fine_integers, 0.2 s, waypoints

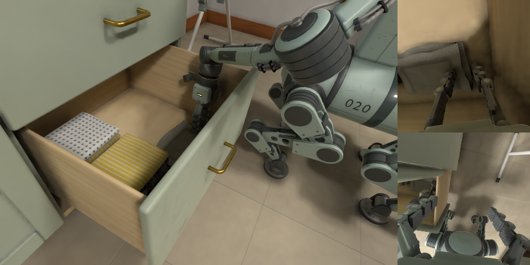R 551 73 345, 0 0 -100, 0 -100 0, 116. L 468 246 23, 0 12 -99, -3 -99 -12, 40. Camera 236 795 545, 28 -67 -68, -88 -47 10
55066,7286,34502,-31414,9,-7,11600,46753,24600,2284,-30256,409,-42,4034

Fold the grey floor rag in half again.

55072,7275,34458,-31417,9,2,11600,46639,24795,2084,-30256,409,-42,3235
